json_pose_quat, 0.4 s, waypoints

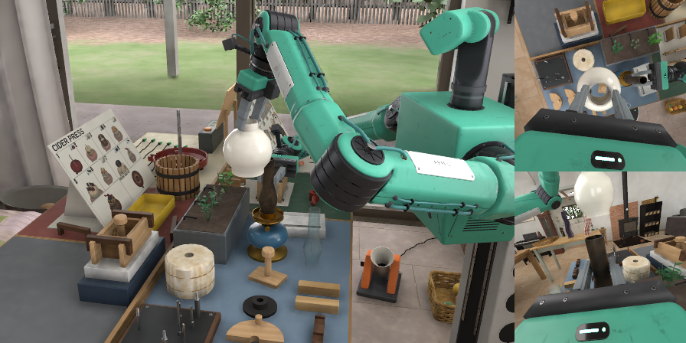R 493 -132 1024, 39 92 -1, 92 -39 0, 32. L 562 13 1222, 25 -22 -94, -67 -75 0, 46. Base. Camera 671 1086 1532, -11 -92 -37, -99 12 1
{"right": {"position": [0.493, -0.132, 1.024], "rotation": [0.389, -0.593, -0.393, -0.584], "gripper": 0.032}, "left": {"position": [0.562, 0.013, 1.222], "rotation": [0.058, 0.921, -0.351, 0.159], "gripper": 0.046}, "base": [0.000, 0.000, 0.000]}

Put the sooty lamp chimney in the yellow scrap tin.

{"right": {"rotation": [0.388, -0.593, -0.395, -0.585], "gripper": 0.026}, "left": {"rotation": [0.059, 0.921, -0.351, 0.159], "gripper": 0.040}}
